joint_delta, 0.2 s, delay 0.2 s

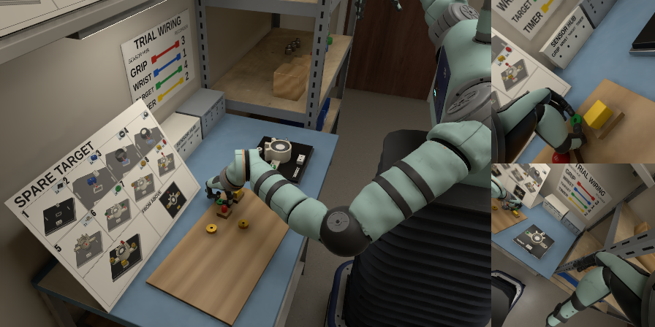R joints 119 83 -54 132 -104 134 -135, 266 -183 434, -34 7 -94, 92 -19 -34, 81, tips 13 -10 103, 18 89 104, 3 90 105. L joints 44 44 -43 86 56 -65 49, 580 215 7, 0 0 -100, -97 22 0, 8, tips 14 -24 91, 15 -52 92, 5 -36 57. Torso joints 256. Base. Camera 274 894 712, 26 -75 -61, -95 -32 0

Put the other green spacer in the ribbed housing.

Rt500500500i500500500m500500500 L512517509534527459522492t501497498i501505498m500500497 B500500500
